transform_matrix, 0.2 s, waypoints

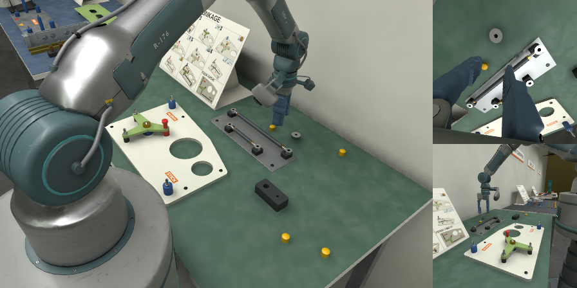R 672 145 74, -1 0 -100, -89 -47 1, 43. Base. Camera -3 -411 684, 47 61 -64, 79 -62 -1
matrix: 0.465 -0.885 -0.011 0.672 -0.885 -0.465 0.002 0.145 -0.007 0.009 -1.000 0.074; gripper: 0.043
base: 0.000 0.000 0.000

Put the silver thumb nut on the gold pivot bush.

matrix: 0.463 -0.886 -0.004 0.705 -0.886 -0.463 -0.001 0.118 0.000 0.004 -1.000 0.064
